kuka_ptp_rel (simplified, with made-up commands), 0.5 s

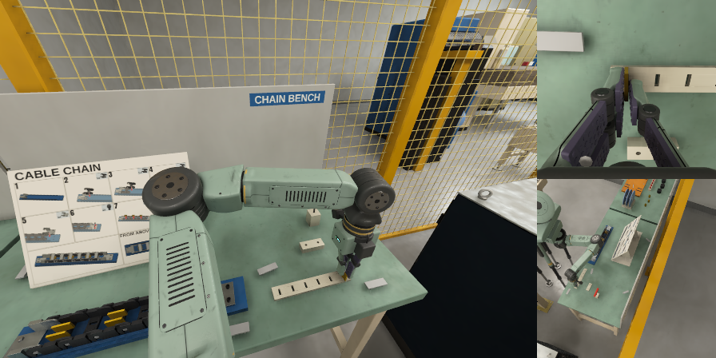R joints -10 107 81 120 71 89 -105, 469 -324 39, 0 0 -100, 10 99 0, 5. Torso joints 609. Base. Head -20 31. Camera 240 -31 502, 80 -29 -52, -34 -94 0

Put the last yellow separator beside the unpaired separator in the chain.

PTP_REL {A1 -0.15, A2 1.19, A3 -1.84, A4 -0.92, A5 -1.92, A6 1.22, A7 0.48}
GRIP(0.0)
